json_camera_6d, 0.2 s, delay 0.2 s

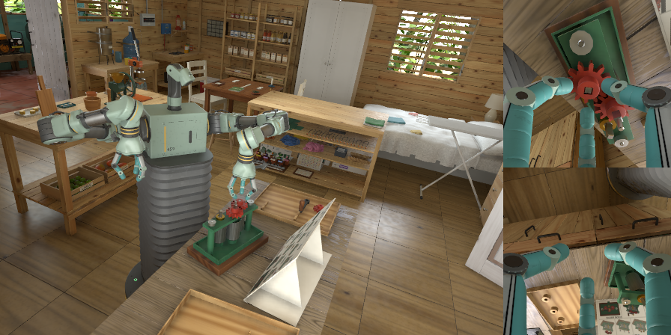R -422 24 1197, -10 90 43, 89 -11 44, 46, tips 0 -31 147, 27 15 147, -27 16 146. L -40 108 1349, -11 89 43, 84 31 -43, 38, tips 0 27 146, 23 -14 147, -23 -13 147. Base. Camera 910, 10 -90 -43
{"right": {"position": [-0.422, 0.024, 1.197], "rotation": [-0.443, -0.426, 0.789, 0.891, -0.112, 0.440], "gripper": 0.046, "thumb": [0.000, -0.031, 0.147], "index": [0.027, 0.015, 0.147], "middle": [-0.027, 0.016, 0.146]}, "left": {"position": [-0.040, 0.108, 1.349], "rotation": [0.525, -0.318, 0.789, 0.844, 0.314, -0.435], "gripper": 0.038, "thumb": [0.000, 0.027, 0.146], "index": [0.023, -0.014, 0.147], "middle": [-0.023, -0.013, 0.147]}, "base": [0.000, 0.000, 0.000]}

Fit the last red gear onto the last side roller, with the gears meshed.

{"right": {"position": [-0.421, 0.024, 1.197], "rotation": [-0.443, -0.427, 0.789, 0.891, -0.111, 0.440], "gripper": 0.046, "thumb": [0.000, -0.031, 0.147], "index": [0.027, 0.015, 0.146], "middle": [-0.027, 0.016, 0.146]}, "left": {"position": [0.055, 0.090, 1.415], "rotation": [0.742, -0.217, 0.634, 0.661, 0.391, -0.640], "gripper": 0.038, "thumb": [0.000, 0.027, 0.146], "index": [0.023, -0.014, 0.147], "middle": [-0.023, -0.013, 0.146]}, "base": [0.000, 0.000, 0.000]}
